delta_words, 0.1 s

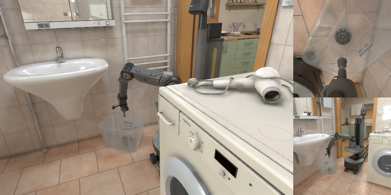R -234 799 1477, 0 100 0, -53 0 85, 40. Camera 1115, -1 39 92, 100 4 0

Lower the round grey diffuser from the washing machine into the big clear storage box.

done
